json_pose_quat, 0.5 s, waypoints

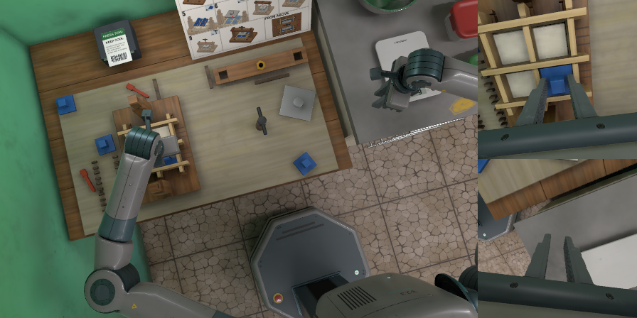R 594 -241 165, 0 0 -100, 84 -53 0, 24. L 633 413 99, 0 0 -100, -6 -100 0, 36. Base. Camera 452 236 1199, 9 -3 -100, -30 -95 0
{"right": {"position": [0.594, -0.241, 0.165], "rotation": [0.002, -0.876, -0.482, 0.001], "gripper": 0.024}, "left": {"position": [0.633, 0.413, 0.099], "rotation": [0.000, -1.000, 0.031, 0.000], "gripper": 0.036}, "base": [0.000, 0.000, 0.000]}

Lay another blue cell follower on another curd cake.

{"right": {"rotation": [0.003, -0.876, -0.482, 0.001]}, "left": {"position": [0.628, 0.399, 0.138], "rotation": [0.000, -1.000, 0.022, 0.001]}}
